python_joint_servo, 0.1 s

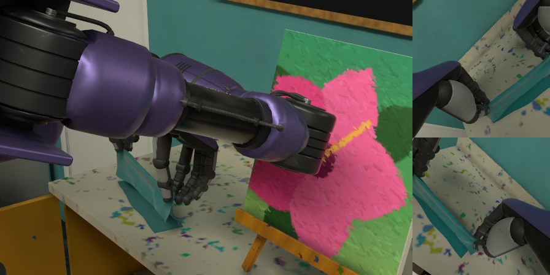R joints 67 4 -90 101 41 -93 90, 569 143 95, -21 -1 -98, 98 8 -21, 0, tips 26 69 218, 37 92 220, 6 87 219, -22 88 212, -48 91 191. L joints 4 48 -8 130 41 -77 21, 602 423 135, 0 0 -100, -97 26 0, 0, tips 25 -62 218, 36 -84 218, 7 -85 218, -22 -88 213, -48 -91 191. Torso joints 674. Camera -277 -1143 824, 56 75 -36, 80 -60 -2
right.servo_j([1.171, 0.073, -1.565, 1.760, 0.717, -1.624, 1.574])
right.gripper.move(0.000)
right.move_thumb(0.026, 0.069, 0.218)
right.move_index(0.037, 0.092, 0.220)
right.move_middle(0.006, 0.087, 0.219)
right.move_ring(-0.022, 0.088, 0.212)
right.move_little(-0.048, 0.091, 0.191)
left.servo_j([0.070, 0.846, -0.148, 2.266, 0.708, -1.351, 0.360])
left.gripper.move(0.000)
left.move_thumb(0.025, -0.062, 0.218)
left.move_index(0.036, -0.084, 0.218)
left.move_middle(0.007, -0.085, 0.218)
left.move_ring(-0.022, -0.088, 0.213)
left.move_little(-0.048, -0.091, 0.191)
torso.move(0.674)

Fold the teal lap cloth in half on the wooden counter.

right.servo_j([1.168, 0.071, -1.568, 1.757, 0.715, -1.623, 1.574])
right.move_thumb(0.027, 0.085, 0.213)
right.move_index(0.036, 0.082, 0.216)
right.move_middle(0.007, 0.083, 0.217)
left.servo_j([0.095, 0.847, -0.165, 2.246, 0.729, -1.382, 0.357])
left.move_thumb(0.027, -0.074, 0.214)
left.move_index(0.036, -0.081, 0.217)
left.move_middle(0.008, -0.085, 0.218)
